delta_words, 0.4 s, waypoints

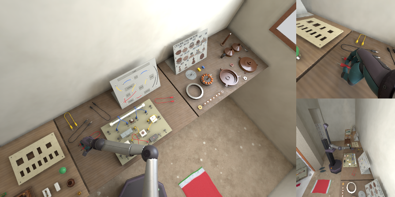R -363 1293 144, -30 90 -33, -73 0 68, 1, tips 18 35 106, 19 56 108, 6 45 63, -11 43 56, -22 42 51. Base. Camera 1323, 8 91 40, 100 -9 0

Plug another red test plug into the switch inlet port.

R right 0 close 1t500506498i501494497m500500500r500500500l500500500 B500500500
